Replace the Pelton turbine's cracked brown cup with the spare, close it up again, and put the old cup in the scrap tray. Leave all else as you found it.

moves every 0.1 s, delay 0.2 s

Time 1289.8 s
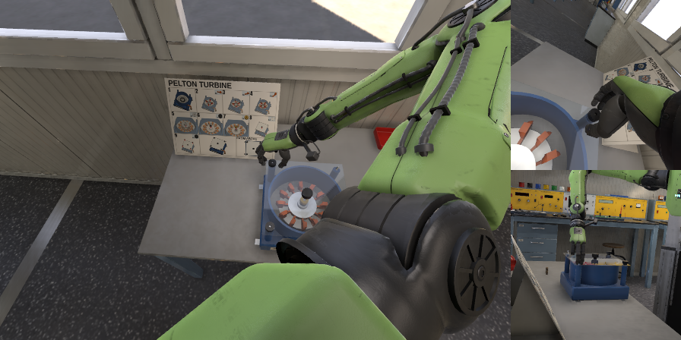C557 R514643348498600498403499525040t515519624i524574626m506574625r490540566e580537330 E463557

R499498499503483497500
R499499499503483497500
R500499499503483497500
R500499499503484497500
R499499499502485497500
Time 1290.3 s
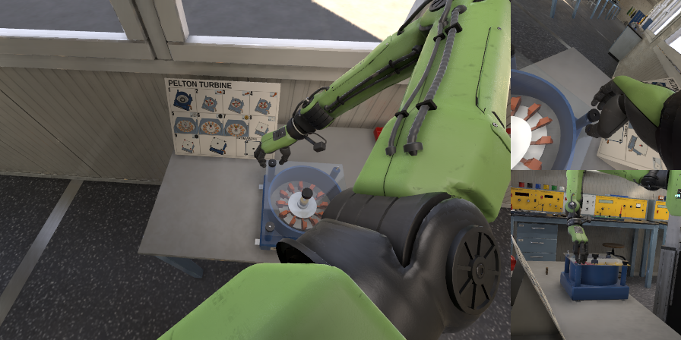C557 R514642348503600503400503493040t515519624i524574626m506574625r490540566e572532334 E463557

R499500500502485497500
R499500500501485497500
R499500500501485498500
R500499500501486498500
R500499499500487498500
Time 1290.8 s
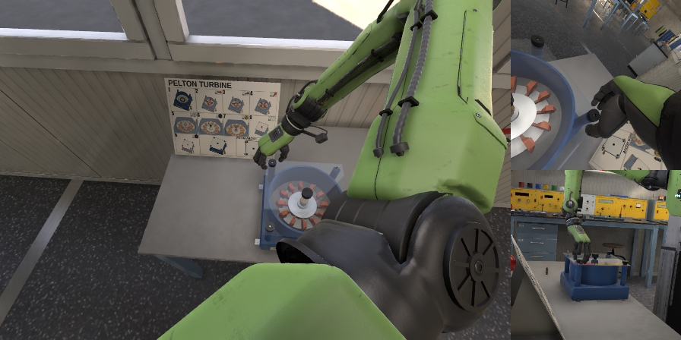C557 R514642348506599508406509466040t515519624i524574626m506574625r490540566e563528338 E463557

R500499499500488498500
R499500500500491499500
hold
R500500500
Rt500501500i500497500m500498500
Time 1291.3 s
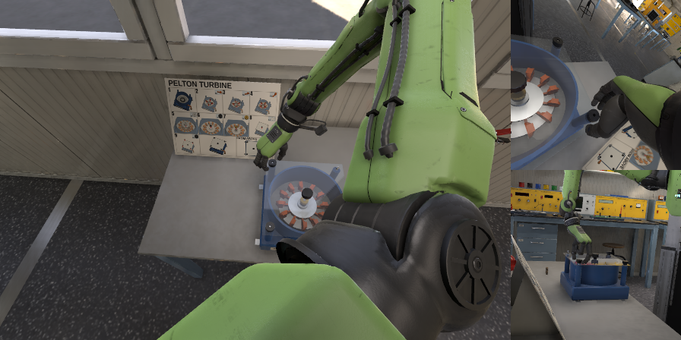C557 R514642348507599509414511450040t515519624i524574626m506574625r490540566e557527339 E463557

Rt500505500i500494500m500495500
Ri500494500
Rt500504500i500494500m500495500
Rt500504500i500494500m500495500
Rt500504500i500494500m500495500
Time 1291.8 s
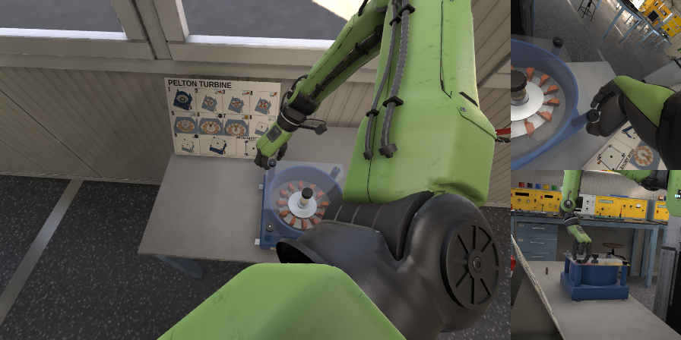C557 R514642348507599509414511450030t515524624i524568626m506569625r490540566e557527339 E463557

Rt500504500i500494500m500495500
Rt500504500i500499499m500495500
Rt500504500m500495500
Rt500501500i499497499m500499500
Rt500508498i499492499m500497498r500500499
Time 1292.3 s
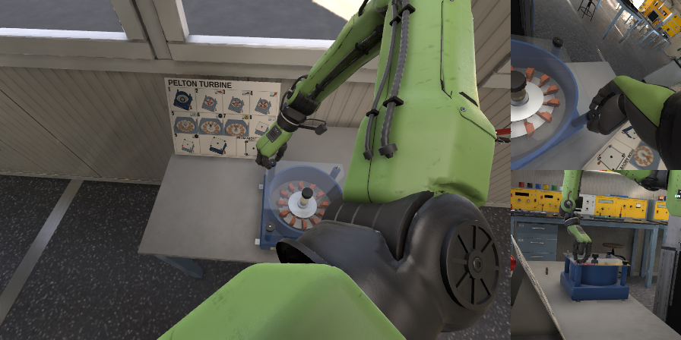C557 R514642348507599509414511450021t515528625i524564625m506563626r490540566e557527340 E463557

Rt501513496i498489498m500494497r500500497
Rt501515495m500493496
R501500500500504500500t501515496i498490497m499492497r500500497
R501500500500509501500r500500497
R501500500500512501500t502516495i498489496
R501501500500513502500t503518494i498487496m500491496r500500497
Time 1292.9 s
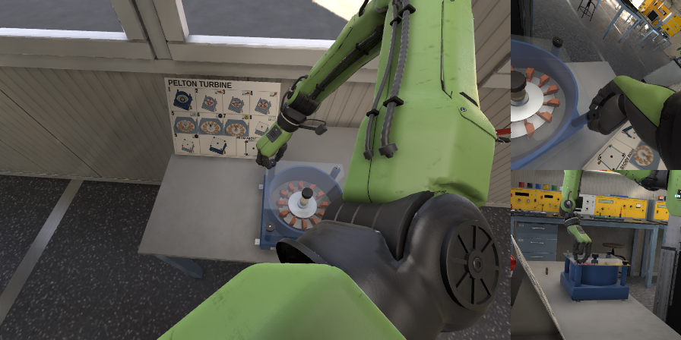C557 R514642348507599509412510453018t514529624i524562626m506562625r490540562e559527339 E463557

R501501501500514502500t503520494m500489496r500501497
R500500501499515502500
R501500501498515502500t504520493i497487495r500501498
R501501501498516503500m500489495r500501498
R501501501498516503500
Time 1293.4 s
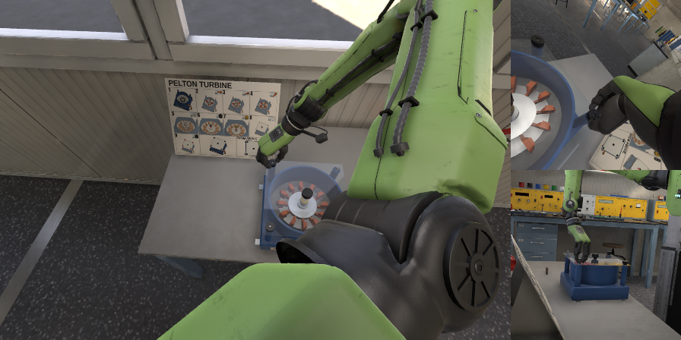C557 R514642348506600506403507477017t514530624i525561626m506562625r490541558e567530336 E463557

R501501500498517503500
R501502500497517503500
R501502500497517503500
R501502500497517503500
R501503500497517502500
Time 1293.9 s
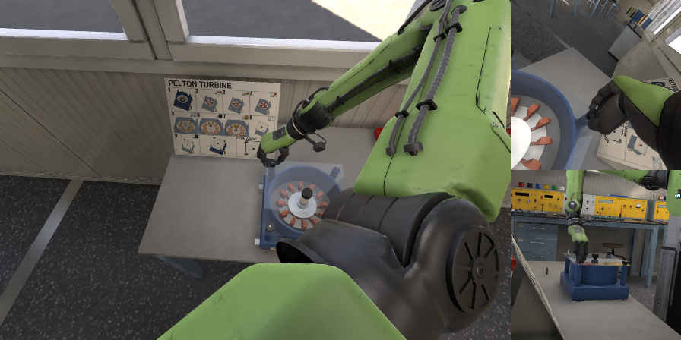C557 R514642349501600501400501506017t515530624i525562626m506562625r490542556e576534332 E463557

R501504500499517501500
R500504499502518500500
R500503499504518499500
R501502498504518498500m499492497r500501499
R501501499501518499500
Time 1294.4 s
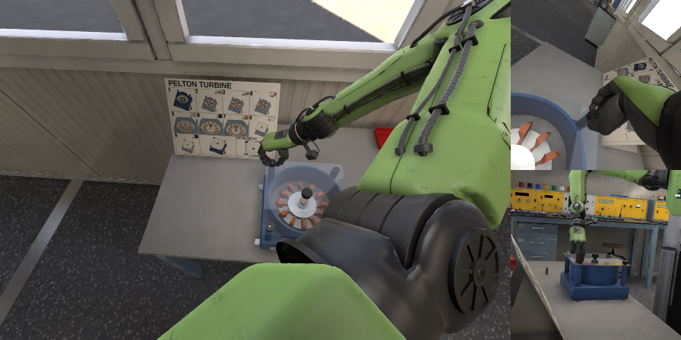C557 R513643349499600500407499537017t515529624i524560625m506560624r490542556e582538329 E463557

R501500500498518500500
R501500500497517501500
R501500500497517500500
R501500500497517499500
R500500500497517498500
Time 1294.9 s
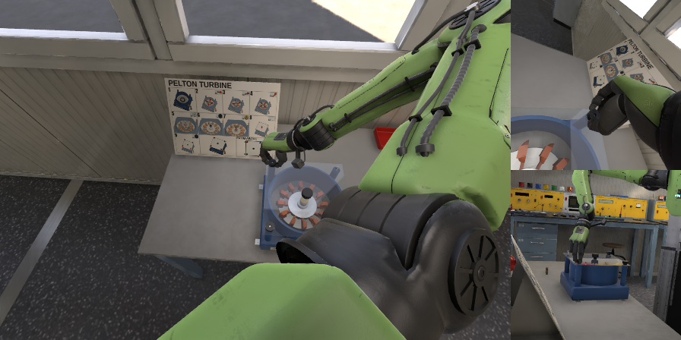C557 R513642349500600500424500565017t515529624i524561625m505561624r490543555e581538329 E463557

R500500500498516498500
R500500500499516498500i497488496
R500500499501516499500t502515496i498490497m501494498
R500500499502515499500t502516496
R500500499502514500500
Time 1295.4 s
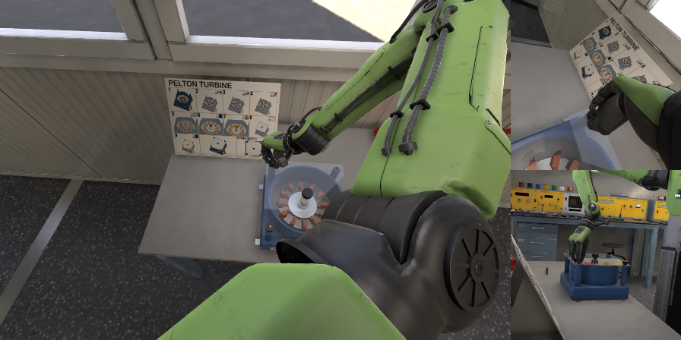C557 R513642349502600496447504584017t516529624i524562625m505561624r490543555e568532336 E463557

R500501499502514502500t501515496i498490497
R500501499502514502500
R500500499503512503500
R501500499502508502500t502516495
R500501499t503517495
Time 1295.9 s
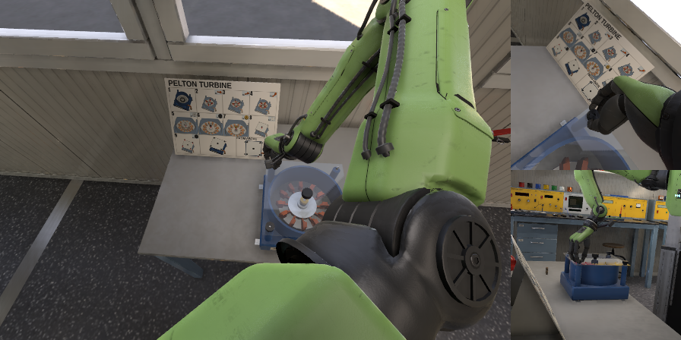C557 R513642349499600500470499595017t515529624i525561626m507561625r490543555e555530341 E463557

R500501499500501500500t503515495
Rt503516495
hold
Rt501507499i499496499m500497499
Rt500499500i500501500m500501500
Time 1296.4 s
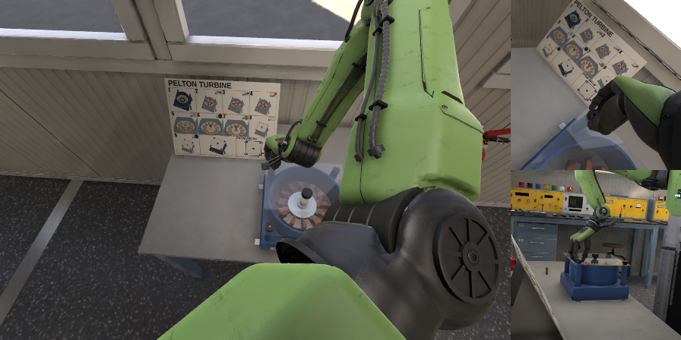C557 R513642349497600502475498597019t515529624i525562626m507562625r490543555e553531342 E463557

Rt500498500i500502500m500502500
Rt500497500i500503500m500503500
R500500500t500496500i500503500m500504500
Rt500491500i500512499m500510500r500499503
Rt500494500i499510499m500509500r500497506
Rr500497507
Ri499501500r500499506
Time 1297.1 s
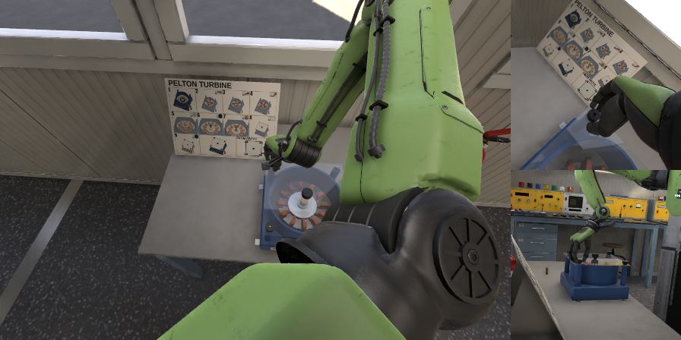C557 R513643349497600501475498597037t514521624i525573625m507572625r490542558e554531341 E463557

Rr500500505
R500500500499497499500
R499500500498492498500
R500500501498488497500
R500500501498486497500
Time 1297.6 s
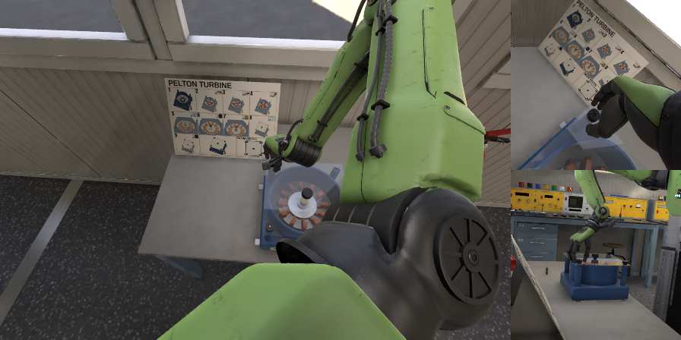C557 R513643349499600500470500595039t514520624i524574625m507574625r490540566e556530341 E463557

R500499501497486498500
R499499500498485500500
R500499500498485501500
R500499500499485501500
R500500499501484502500
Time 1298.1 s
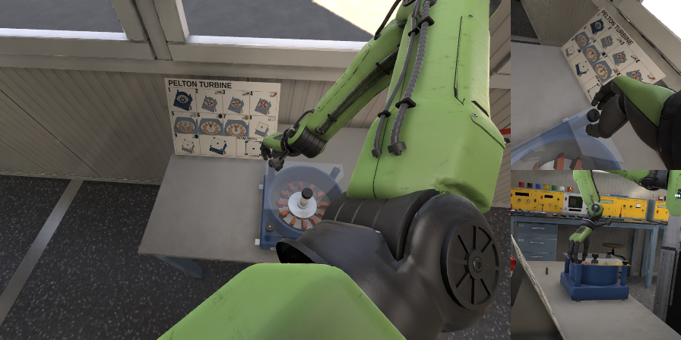C557 R513642349502600496446504584039t514520624i524574625m507574625r490540566e569532336 E463557

R500500499502484502500
R500500499502484502500
R500500500503483501500
R500501500504483500500
R499502499503483499500
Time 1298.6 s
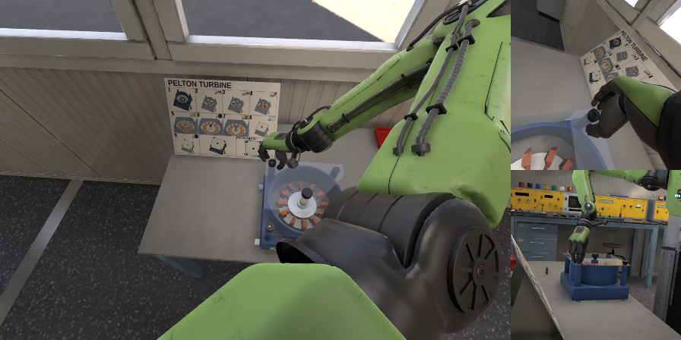C557 R513643349500600500424500565039t514520624i524574625m507574625r490540566e581538329 E463557

R499502500501482500500
R500502501499482501500
R500501501497483502500
R500499500496483501500
R501498500498483500500
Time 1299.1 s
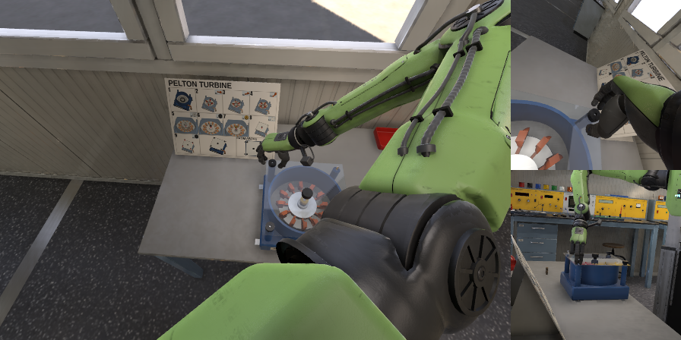C557 R513643349499600500407499537039t515520624i524574625m507574625r490540566e582538328 E463557

R500498500500482499500
R500498500502483498500
R500498500503483497500
R500498499503483497500
R499499498503483497500
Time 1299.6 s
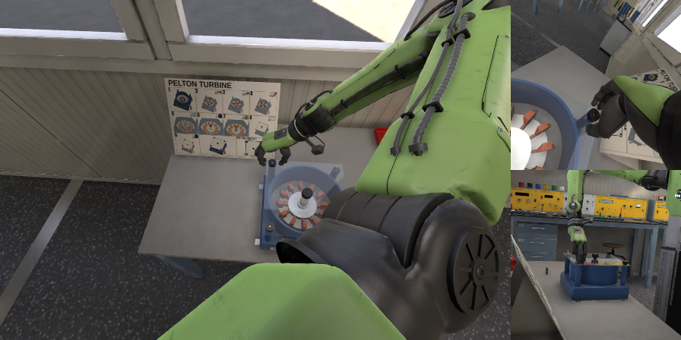C557 R514642348501600501400501506039t515520624i524574625m507574625r490540566e576534332 E463557

R499500499502484497500
R499500500502485497500
R499500500502485497500
R499499499501485497500
R500499499501486498500
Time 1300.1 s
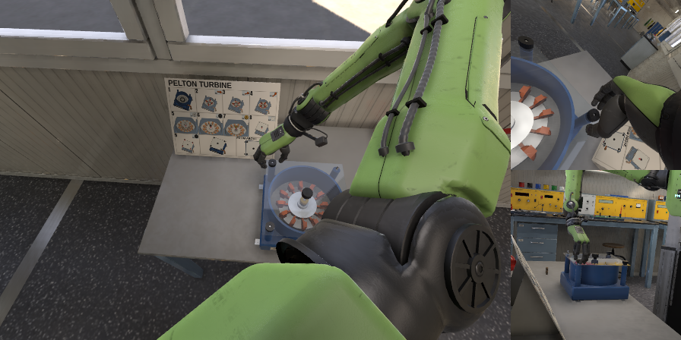C557 R514642348505600506403507477039t515520624i524574625m507574625r490540566e567530336 E463557

R500499500501486498500
R500499500501487498500
R499499500500487498500
R499500499500491499500
hold
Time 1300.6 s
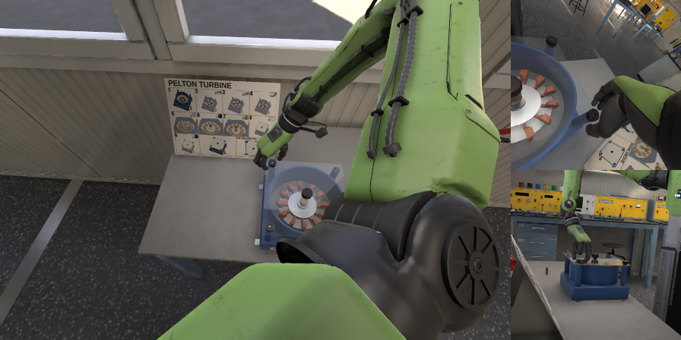C557 R514642348507599509412510453039t515520624i524574625m507574625r490540566e558527339 E463557

hold
Rt500501500i500499500m500498500
Rt500504500i500495500m500495500
hold
Rt500504500i500495500m500495500
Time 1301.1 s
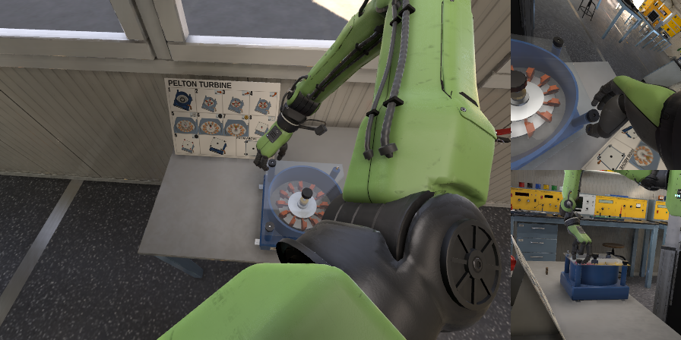C557 R514642348507599509414511450036t515521624i524572625m507572625r490540566e557527339 E463557

Rt500503500i500495500m500495500
Rt500503500m500495500
Rt500504500i500495500m500495500
Rt500504500i500495500m500495500
Rt500504500i500495500m500495500
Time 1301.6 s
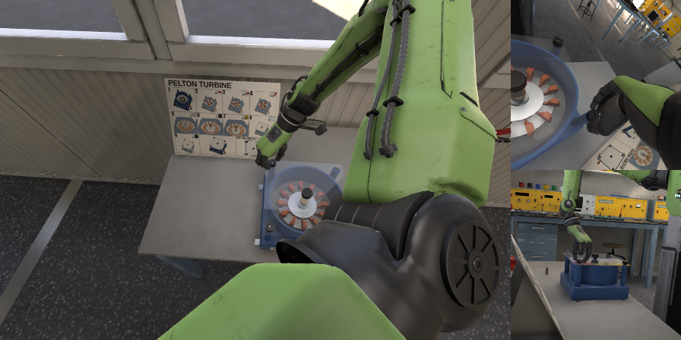C557 R514642348507599509414511450023t515526624i524565625m507564625r490540566e557527339 E463557

Rt500501500i500499500m500499500
Rt501510497i499496498m499496497r500500499
Rt502518495i498492497m499492496r500500497
Rt502521493i498490496m499490495
R500500500500504500500t502519494r500500497
R500500500500509501500t502520494i498489497m500490496r500500497
R500500500500512501500
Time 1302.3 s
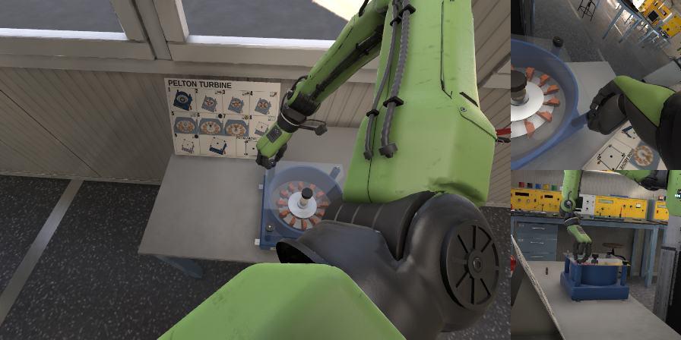C557 R514642348507599509413511452018t515530624i524563625m506562625r490540563e558527339 E463557

R501500500499513502500r500500497
R501500500499514502500
R500501500499515502500m500489496r500501497
R501501500499515502500
R501500501498515503500
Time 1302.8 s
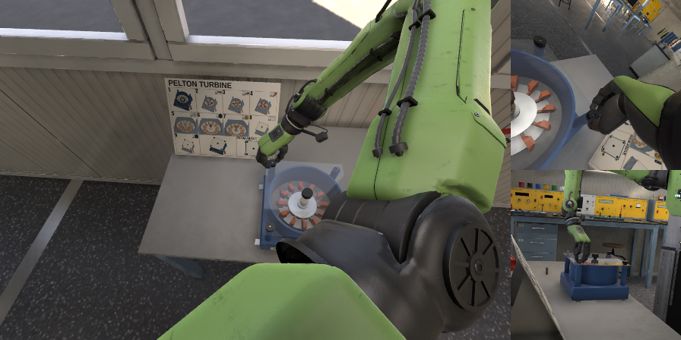C557 R514642348506600506404507474018t514530624i523563625m506562625r490541558e566529337 E463557

R501501501498516503500r500501499
R501501501498516503500
R501501500497517503500
R501502500497517503500r500501499
R501503501497517503500
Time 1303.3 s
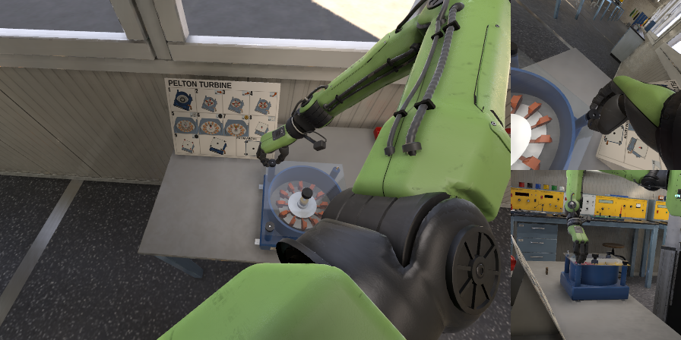C557 R514642349502600501400502503018t514530624i523563625m507562625r490542557e575533333 E463557

R501503501497517502500
R500504500500518501500
R500504500503518500500
R500503499503518499500
R501502499503517498500
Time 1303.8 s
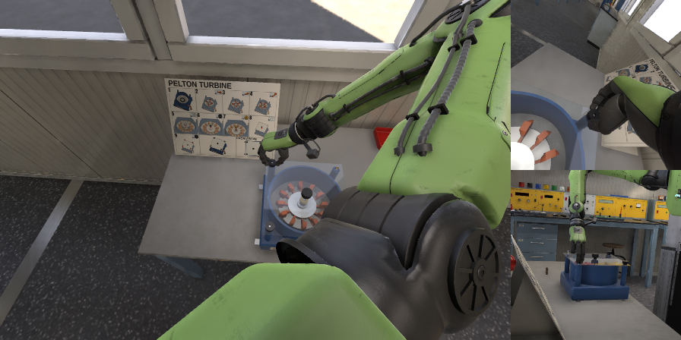C557 R513643349499600500406499534017t514529624i523562625m507561625r490543556e581538329 E463557

R501501499501517499500
R501500500499518500500
R501500500497518500500
R501500500496517500500t504521493m499491496
R501500500497517499500
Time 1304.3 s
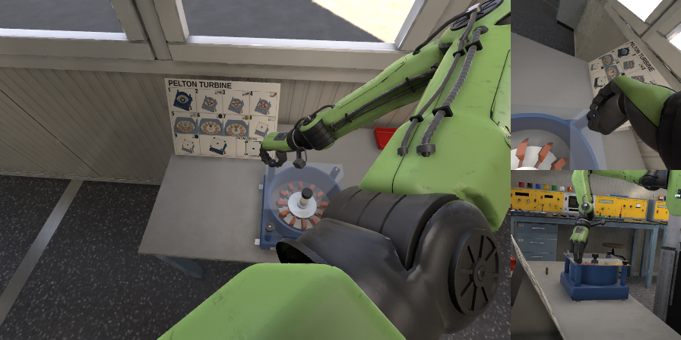C557 R513642349500600500422500562018t514529624i523562625m507561625r490543556e581538329 E463557

R500500500497517499500
R500500500498516498500
R500500500500516498500
R500500499501515499500
R500500499501515500500
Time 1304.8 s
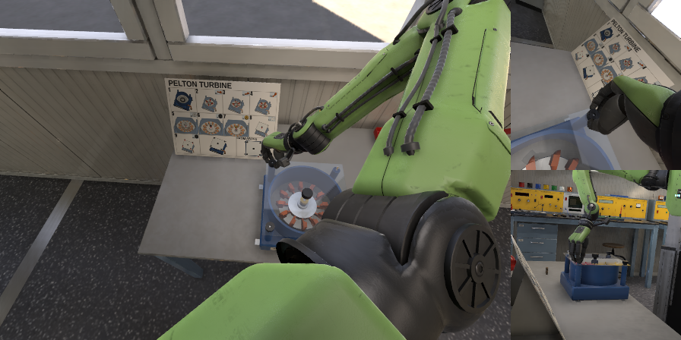C557 R513642349502600496444504583017t516530624i523563625m506561625r490543556e571533335 E463557

R500500499502515500500
R500501499503514501500
R500501499503513502500
R500501499502512503500
R500501499502509502500
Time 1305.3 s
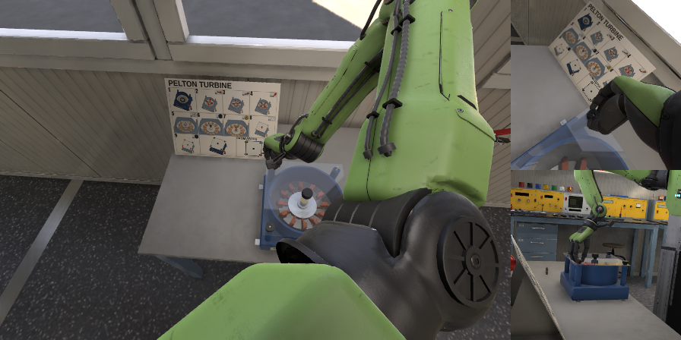C557 R513642349499600500468500595017t516530624i523563625m506561625r490543556e558530340 E463557

R500501499501504501500
Rt501520493i499489496m500492497
hold
Rt501518494i499490496
R499500500t500508498i499496499m500496499
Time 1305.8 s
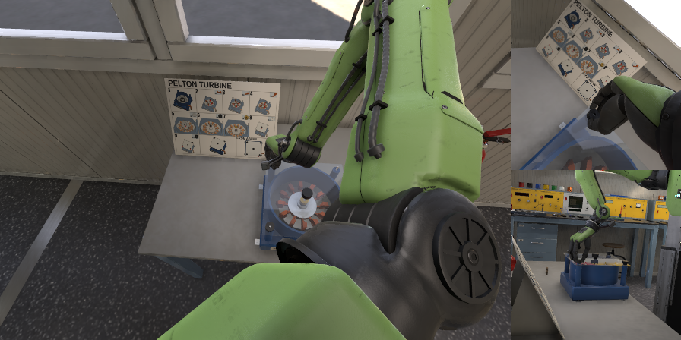C557 R513643349497600502476498597017t515530624i524562625m506561625r490543556e553531342 E463557

Rt500499500i499500500m499500500
Rt500498500i499502500m500502500
Rt500497500i499503500m500503500
Rt500497500i500504500m500504500
Rt500491500i500510500m500511500r500499503
R500500500t500493500i500508500r500499505
Rr500499505
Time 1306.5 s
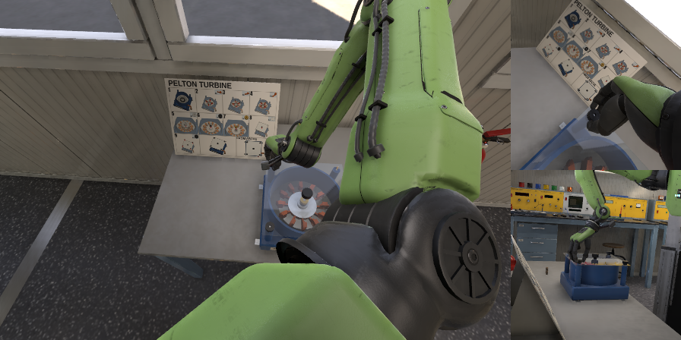C557 R513643349497600501476498597026t515526624i524567625m506566625r490543556e553531341 E463557

Rr500499506
Rr500499505
R500500500499496499500r500499504
R500499500498491497500
R500499500498488497500
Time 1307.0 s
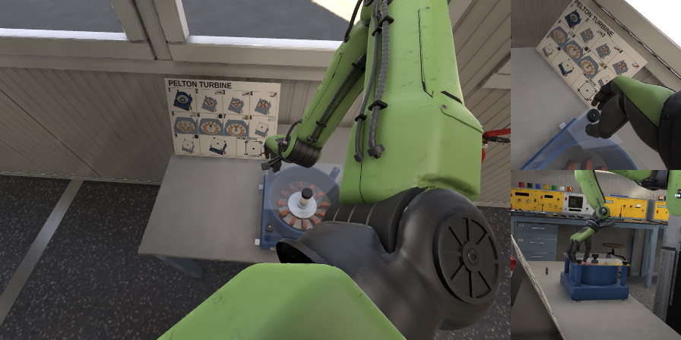C557 R513643349497600501475498597040t515519624i523574625m506574625r490541565e554531341 E463557

R500500501498487498500
R500500501497486499500
R499500500498485500500
R500499500499485501500
R500499500499485501500
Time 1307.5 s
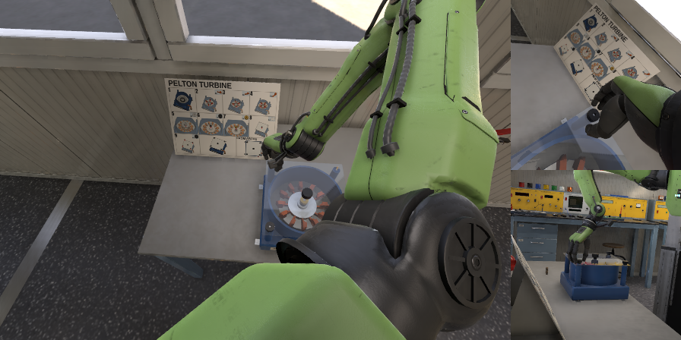C557 R513643349502600497453504588040t515519624i523574625m506574625r490540566e567532337 E463557

R500499499500484501500
R500500499501484502500
R500501500503484502500
R501501500504483501500
R500502500504483500500
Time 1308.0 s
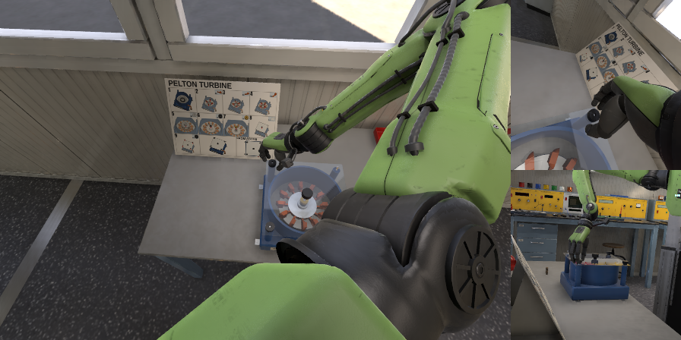C557 R513643349500600497430502571040t515519624i523574625m506574625r490540566e580537330 E463557

R499502500503483499500
R499502500501483500500
R500501500499482501500
R500501500497483502500
R501499501496483501500
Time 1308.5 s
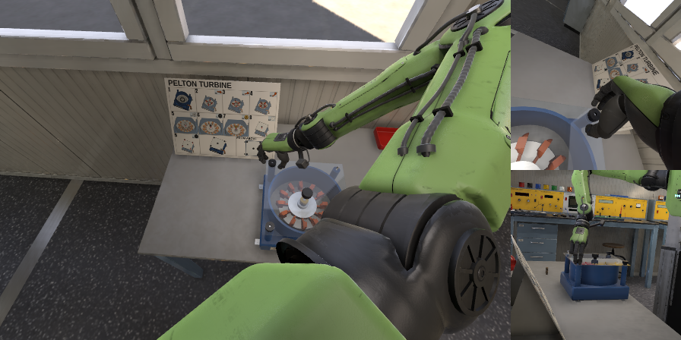C557 R513643349500600502411499546040t515519624i523574625m506574625r490540566e583539328 E463557

R501498501497482500500
R500498500500482499500
R499498499502483498500
R499498499503483498500
R499498499503483497500
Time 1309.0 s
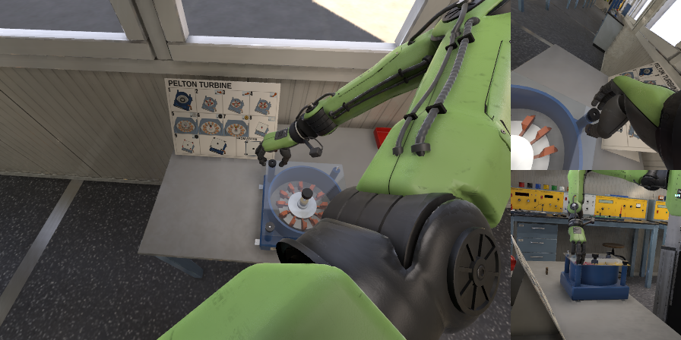C557 R514643348500600499401500515040t515520624i523574625m506574625r490540566e577535331 E463557

R499499500503484497500
R499499500502484497500
R500500499502484497500
R500500499502485497500
R500500499502485497500
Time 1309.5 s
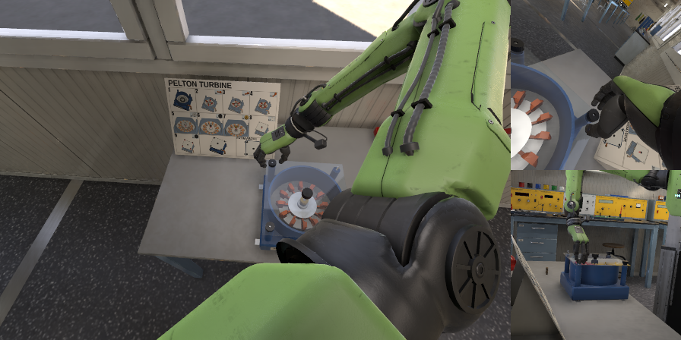C557 R514642348504600505401505485040t515520624i523574625m506574625r490540566e569530335 E463557

R500500500501486498500
R499500499501486498500
R499499499500487498500
R499499500500488498500
R499499500500491499500
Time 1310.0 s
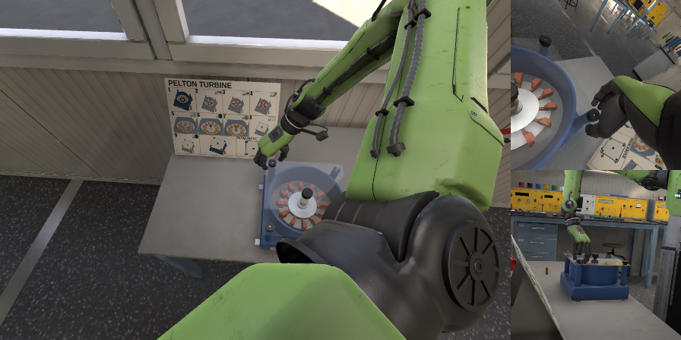C557 R514642348506599508408509462040t515520624i523574625m506574625r490540566e562528338 E463557

R500500500
hold
Rt500501500i500498500m500498500
Rt500504500i500495500m500495500
hold
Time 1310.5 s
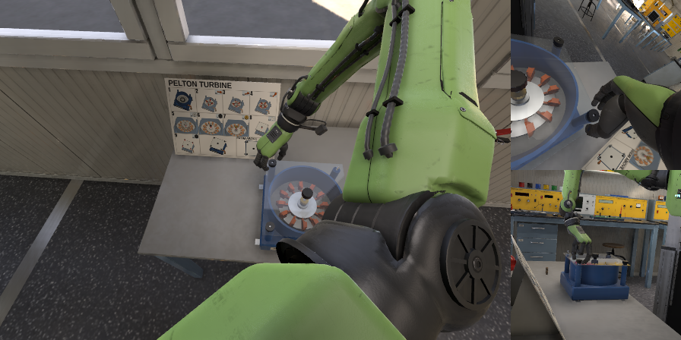C557 R514642348507599509414511450040t515520624i523574625m506574625r490540566e557527340 E463557

Rt499504500i500495500m501495500
Rt499503500i500495500m501495500
Rt500503500i500495500m500495500
Rt500503500i500495500m500495500
Rt500503500i500495500m500495500
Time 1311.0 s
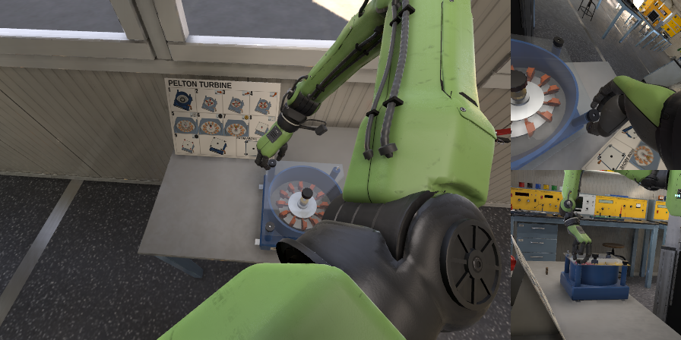C557 R514642348507599509414511450027t515525624i523566625m507567625r490540566e557527339 E463557

Rt500503501i500500499m500499500
Rt500504500i500501499
Rt500501500i500498499m500498499
R500500500500504500500t501508498i499493499m500494498r500500499
R500500500500509501500t501515495i498489497m499490496r500500497
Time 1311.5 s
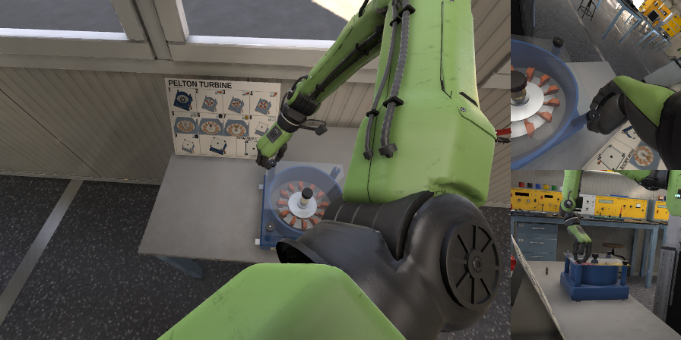C557 R514642348507599509414511450022t515528625i524565625m506564626r490540566e557527340 E463557

R501500500500512501500t502520493i498487496m499488495
R501500500500513502500r500500497
R500500500499514502500t502519494r500500497
R500500500499515502500
R500500501498515503500r500500497
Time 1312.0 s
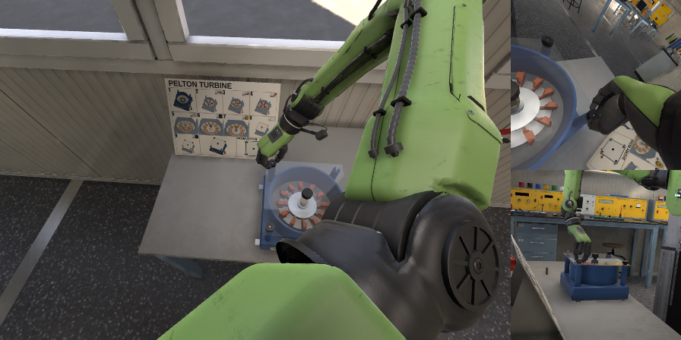C557 R514642348507599508406509466017t515530624i524563625m506563625r490540562e564529337 E463557

R500500501498515503500
R500500501498516503500r500501497
R501501501498517503500
R501501501497517503500
R500501501497517503500r500501499
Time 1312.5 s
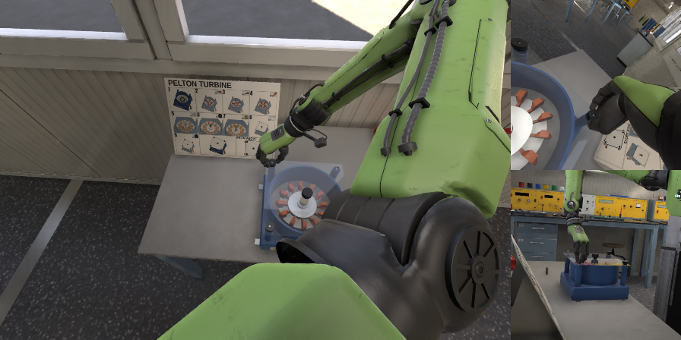C557 R514642348504600503401504491017t515530624i524562625m506562625r490541558e571531334 E463557

R500502501497517503500
R501503500498517502500
R500504500500517501500
R500504500502517500500
R500503499503518499500
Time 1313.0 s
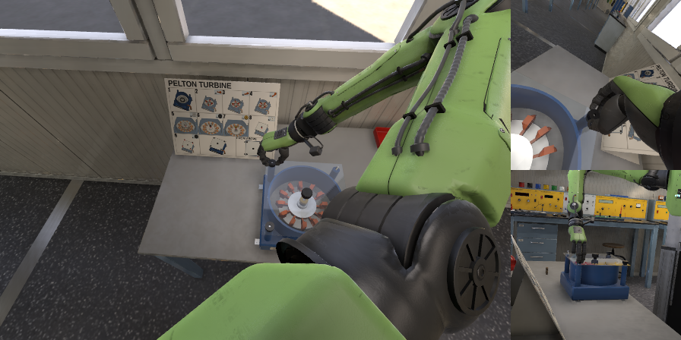C557 R513643349499600498403499525017t515530624i524562625m506562625r490542557e580537330 E463557

R501501499503518498500
R501500500501518499500
R501500500499517500500t503521493i498491497m500492497r500501499
R501500500498517500500
R501500501497517500500
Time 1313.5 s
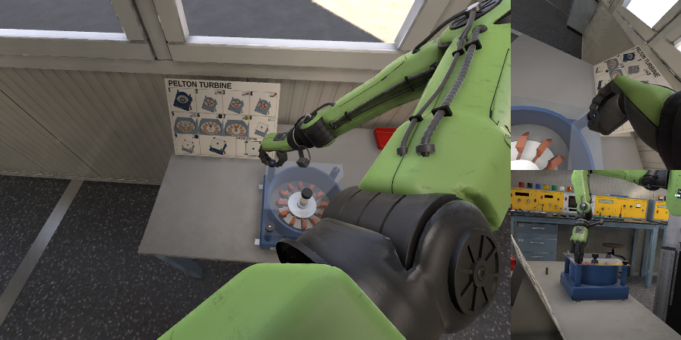C557 R513643349500600502416499555017t514529624i524561625m506561624r490542556e582539328 E463557

R500499501497517500500
R500499501497517499500
R500500500498517498500
R500500500499516498500
R500500500501515499500
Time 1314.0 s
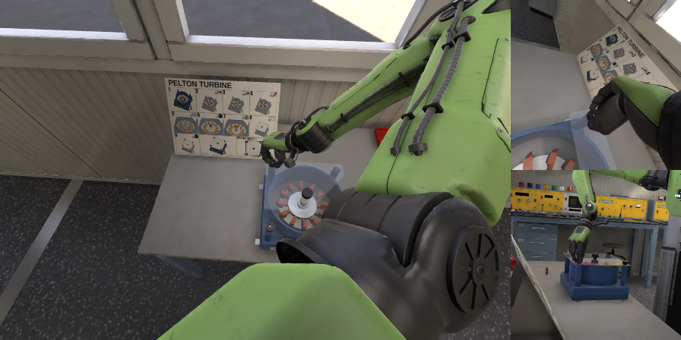C557 R513642349501600496437503578017t515529624i524562625m506561625r490543556e574534333 E463557

R500500499501515499500
R500500499502514500500
R500500499502514501500
R501500499503514502500
R501500499503513503500
